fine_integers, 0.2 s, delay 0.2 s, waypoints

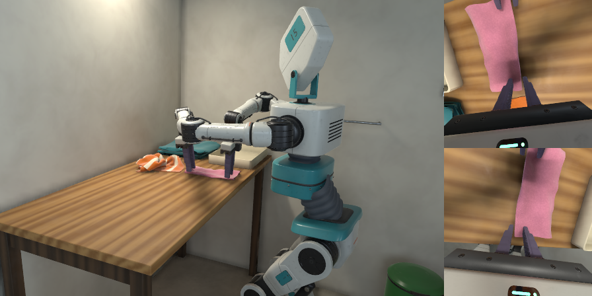R 373 29 835, 12 -13 -98, 21 -96 15, 27. L 562 67 835, -5 -17 -98, -21 97 -16, 28. Base. Camera -400 1242 1290, 54 -81 -23, -82 -56 4
37283,2851,83510,29742,3335,1545,2671,56189,6676,83491,3131,-30454,2561,2802,0,0,0

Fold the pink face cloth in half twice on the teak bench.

37170,3016,82110,29713,3332,1517,2671,56242,6954,82091,3145,-30456,2562,2802,67,0,0
